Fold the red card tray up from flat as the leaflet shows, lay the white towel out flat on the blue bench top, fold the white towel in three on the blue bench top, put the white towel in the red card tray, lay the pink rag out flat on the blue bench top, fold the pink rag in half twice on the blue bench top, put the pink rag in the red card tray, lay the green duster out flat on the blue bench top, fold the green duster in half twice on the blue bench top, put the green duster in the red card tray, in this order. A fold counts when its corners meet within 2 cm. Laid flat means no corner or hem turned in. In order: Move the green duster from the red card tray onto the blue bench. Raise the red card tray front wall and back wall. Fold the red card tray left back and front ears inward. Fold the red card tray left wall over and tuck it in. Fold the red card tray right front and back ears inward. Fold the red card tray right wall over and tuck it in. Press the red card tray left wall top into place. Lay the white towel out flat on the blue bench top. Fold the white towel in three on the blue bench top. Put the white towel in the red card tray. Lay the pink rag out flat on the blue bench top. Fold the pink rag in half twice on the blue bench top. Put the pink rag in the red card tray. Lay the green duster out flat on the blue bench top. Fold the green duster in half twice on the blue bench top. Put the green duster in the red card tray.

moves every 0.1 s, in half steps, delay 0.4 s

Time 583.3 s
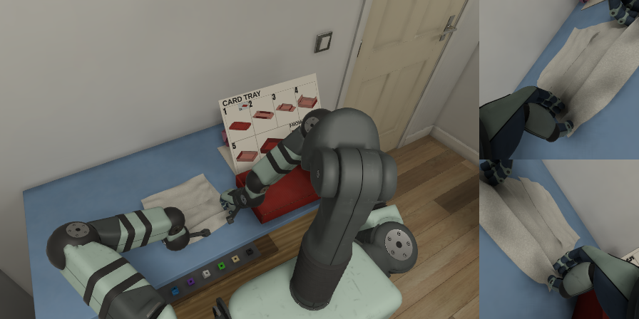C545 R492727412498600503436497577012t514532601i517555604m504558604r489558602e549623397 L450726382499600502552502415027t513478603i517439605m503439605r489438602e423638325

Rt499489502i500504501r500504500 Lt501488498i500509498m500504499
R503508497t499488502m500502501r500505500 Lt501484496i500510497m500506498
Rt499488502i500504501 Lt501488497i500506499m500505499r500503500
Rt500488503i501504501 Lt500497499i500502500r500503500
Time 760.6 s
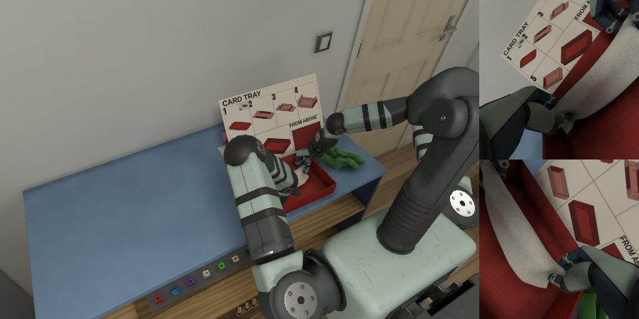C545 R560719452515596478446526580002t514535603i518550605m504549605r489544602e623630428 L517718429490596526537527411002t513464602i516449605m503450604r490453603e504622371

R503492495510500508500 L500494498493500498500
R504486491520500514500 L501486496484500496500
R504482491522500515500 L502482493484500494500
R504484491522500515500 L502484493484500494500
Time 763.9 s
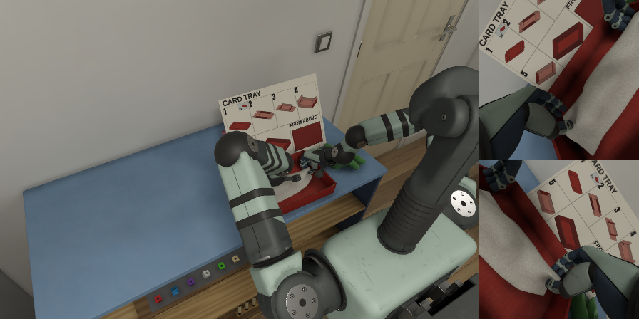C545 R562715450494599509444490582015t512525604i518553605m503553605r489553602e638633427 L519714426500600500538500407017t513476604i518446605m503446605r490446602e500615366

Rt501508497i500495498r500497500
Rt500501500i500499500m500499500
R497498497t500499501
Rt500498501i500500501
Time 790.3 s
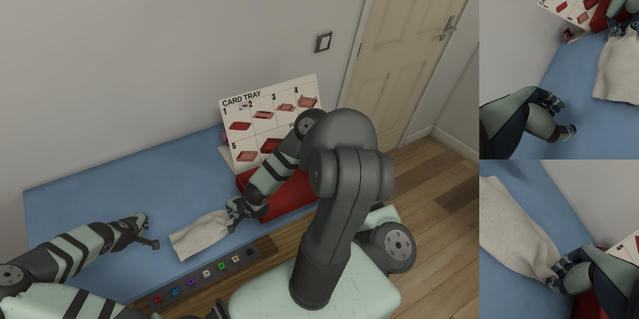C545 R496726403498600503445496584013t512525605i518551605m504552605r489553602e545620394 L432705373499600507506507400035t513484604i517437605m503436605r490436602e418614291

Rt500495500i500510501m500507501r500505500
hold
R502504500i500508500m500505500
Rt500498500i500507500m499504500r500502500
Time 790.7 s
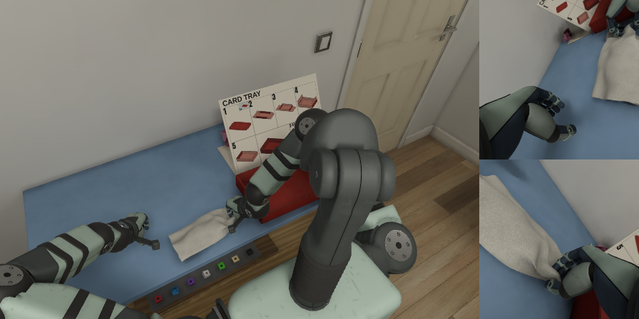C545 R497726403498600503445496584020t512524604i518556605m504557605r489555602e545620394 L432705373499600507505507400035t513484604i517437605m503436605r490436602e418614291

Rt500495500i500510500m499506500r500505500
hold
Rm500504500
Rt500497500i500506500m500503500r500503500
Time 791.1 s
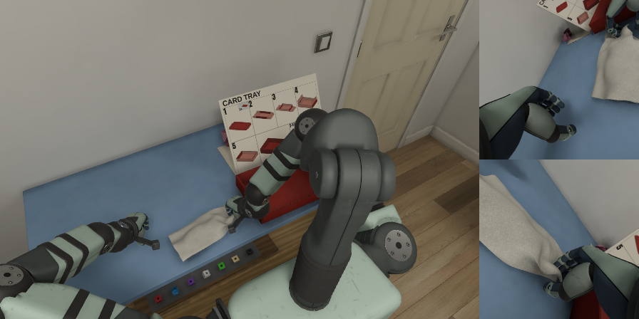C545 R497726403498600504445496584031t512519604i518563605m504563605r489560602e545621394 L432705373499600507505507400035t513484604i517437605m503436605r490436602e418614291

R502504501t500495500i500507500m500505500r500505500
hold
hold
Rt501497500i500504500m501503500r500503500
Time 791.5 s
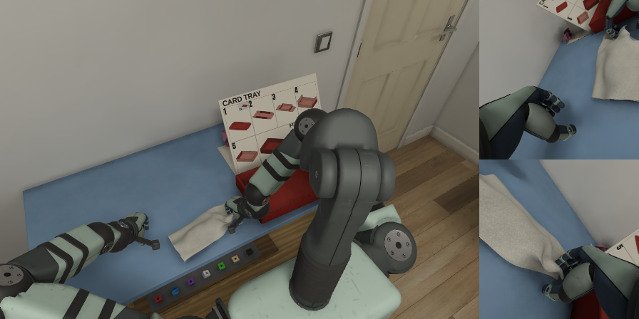C545 R496726403498600504445496584042t512515604i517569605m503569605r489565602e545621394 L431705373499600507505507400035t513484604i517437605m503436605r490436602e418614291

R502504500t501494500i500506499m501505500r500505500
hold
hold
Rt500498500i500503500r500502500
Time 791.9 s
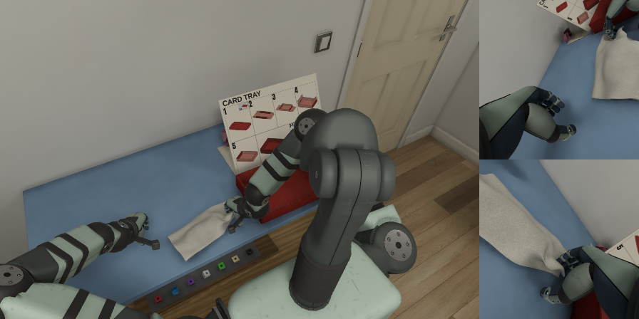C545 R496726403498600504445496584051t512510604i517574605m503574605r489570602e545621394 L431705373499600507505507400035t513484604i517437605m503436605r490436602e418614291

Rt500495500i500505500m500505500r500505500
Rm500505501
Ri500504500
Rm500502501
Rt500495500i500504500m500505500r500504500
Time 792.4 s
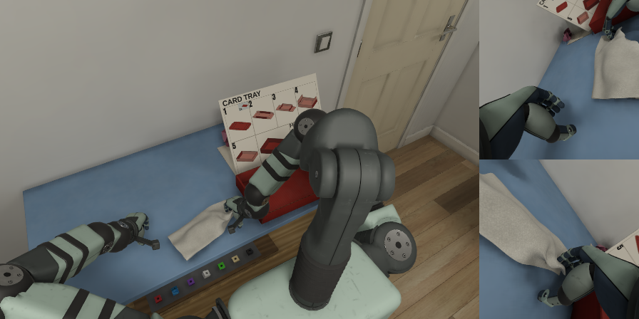C545 R496726403498600504445496584061t513505604i517579604m504577604r489574602e545621394 L431705373499600507505507400035t513484604i517437605m503436605r490436602e418614291

Rt500495500i500504500m500506500r500505500
hold
R502500500
R501484498i500499500
R501466496i500498501m500500501
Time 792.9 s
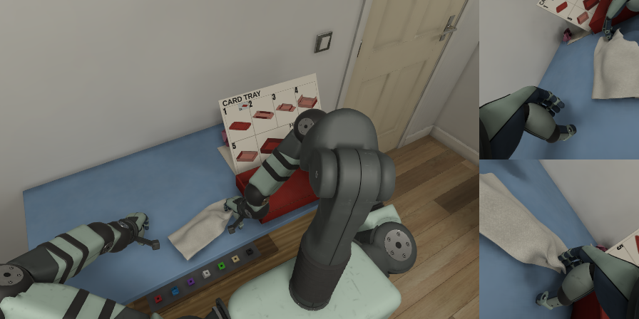C545 R496726403498600504445495584073t513498604i518585605m504583605r489580603e545621394 L431705373499600507505507400035t513484604i517437605m503436605r490436602e418614291

R500454494i500497501m500497501
R502452491m500496500
R504452491i500498500
R505458495i500499500
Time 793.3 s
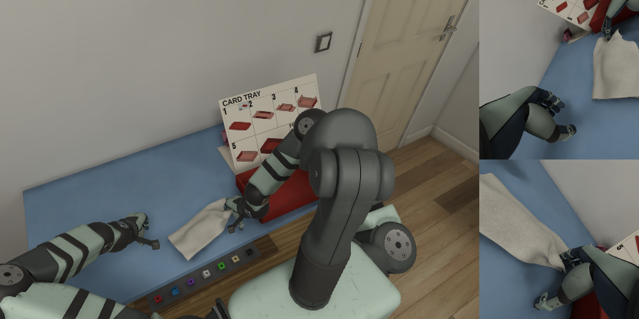C545 R496724403498600503445496584078t513496604i518586605m504587605r489583603e546618393 L431705373499600507505507400035t513484604i517437605m503436605r490436602e418614291

R503474497
hold
hold
hold
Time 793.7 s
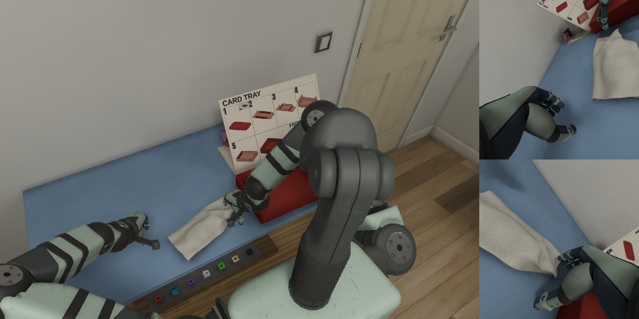C545 R496714402498600503445496584075t513496604i517583606m504583605r489583603e549610390 L431705373499600507505507400035t513484604i517437605m503436605r490436602e418614291

R491506504500510500500t500502500i500499500m500498500r500499500
R480514509500522502500t500504500i500496500m500496500r500496500
R474518513502526501500t500504500i500496500m500495500
R475518515502526500500t500505500i500496500m500495500r500496500
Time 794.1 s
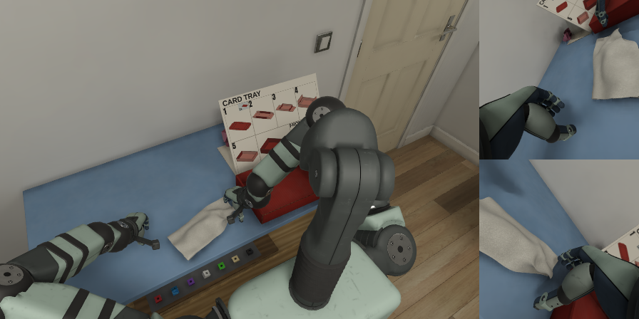C545 R496712402498600503445496584075t513496604i517583606m504583605r489583603e549609389 L431705373499600507506507400035t513484604i517437605m503436605r490436602e418614291

R476518512502526500500t500504500i500496500m500496500r500496500
R480520511502524501500t500504500i500499500m500499500
R491522506500516502500t500512500i500494500m500497500
R500524502t500501500i500499500m500499500
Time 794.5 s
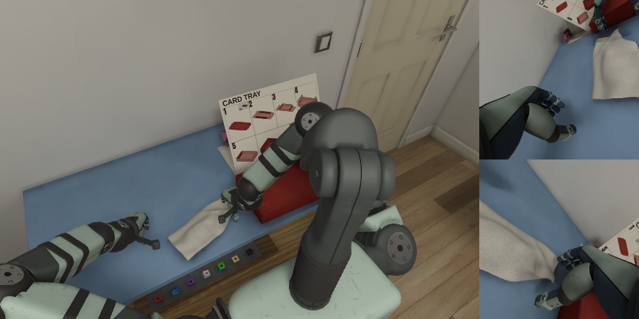C545 R492715404498600504459495591067t513500604i517579606m504579605r489580602e539614387 L431705373499600507505507400035t513484604i517437605m503436605r490436602e418614291

R502524500
R502524500
R504526499t500497500e494526510
R504524499t500497500i500501500m500501500r500501500
